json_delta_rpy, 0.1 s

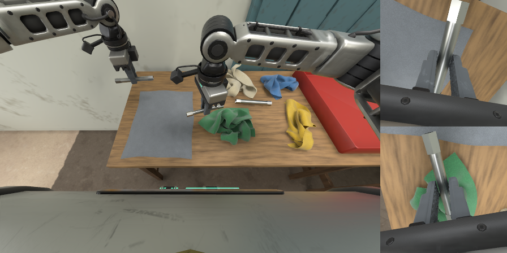R 369 -50 932, 1 0 -100, 95 30 1, 16. L 520 222 930, 0 0 -100, 99 13 0, 19. Base. Head 0 60. Camera 107 1 1267, 50 0 -87, 0 -100 0

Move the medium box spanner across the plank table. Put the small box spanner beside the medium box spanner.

{"right": {"grip": 0.07}, "left": {"position": {"x": -3.9, "y": -11.0, "z": -6.6}, "rotation": {"roll": -0.1, "pitch": 0.0, "yaw": -0.2}, "grip": 0.09}}
